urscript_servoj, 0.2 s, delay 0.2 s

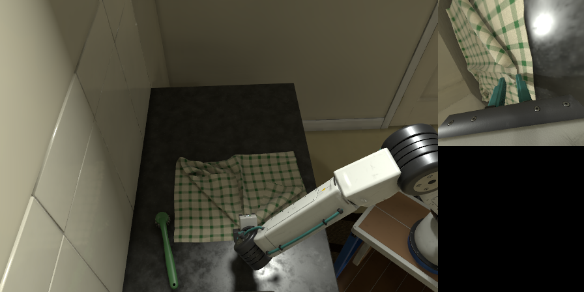R joints 37 33 105 -51 59 39, 605 -494 37, -45 -50 -74, 49 56 -67, 22. Camera 1033 -153 1096, -44 -46 -77, -69 72 -3
servoj([0.6451, 0.5808, 1.8336, -0.8914, 1.0259, 0.6728])
rq_move(204)

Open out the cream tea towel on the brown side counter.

servoj([0.6372, 0.5687, 1.8204, -0.8499, 1.0339, 0.6487])
